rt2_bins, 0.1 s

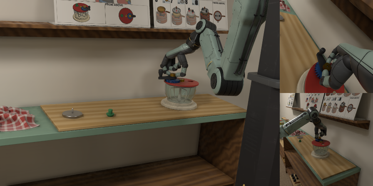R 595 -56 970, 0 0 -100, 87 49 0, 12, tips 22 34 129, 24 78 131, 8 52 89, -13 48 79. Camera -775 794 1303, 86 -43 -25, -43 -90 7

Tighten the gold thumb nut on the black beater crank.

0 128 128 128 127 128 119 228 128 127 128 128 128 128 128 128 128 128 128 128
